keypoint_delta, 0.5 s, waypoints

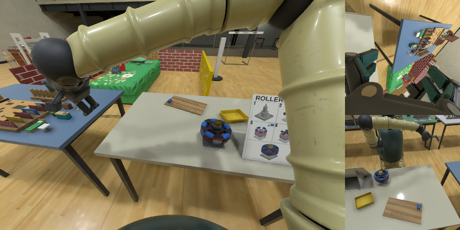R -358 205 371, -58 65 50, -69 -72 14, 112. Base. Camera 493, 0 60 80, 100 0 0

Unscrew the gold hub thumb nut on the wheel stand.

R546511532423471502471432457 B500500500
